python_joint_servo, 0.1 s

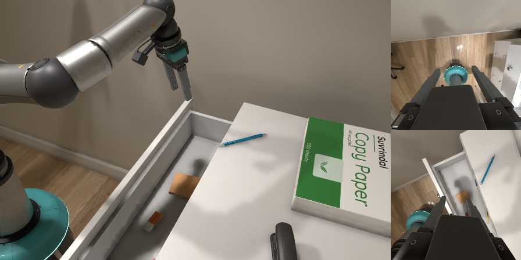R joints 41 115 -32 92 104 -89 17, 257 -558 293, 18 -13 -98, -49 -87 3, 50. L joints 121 -12 -89 24 108 -115 40, 461 -40 397, 0 0 -100, 0 -100 0, 80. Torso joints 84. Camera -414 -883 802, 70 29 -65, 40 -92 1
right.servo_j([0.720, 2.011, -0.564, 1.602, 1.819, -1.556, 0.294])
right.gripper.move(0.050)
left.servo_j([2.111, -0.204, -1.547, 0.412, 1.884, -2.010, 0.693])
left.gripper.move(0.080)
torso.move(0.084)

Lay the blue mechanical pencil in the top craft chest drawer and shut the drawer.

right.servo_j([0.715, 1.977, -0.609, 1.501, 1.770, -1.496, 0.274])
right.gripper.move(0.047)
left.servo_j([2.111, -0.203, -1.547, 0.414, 1.884, -2.010, 0.694])
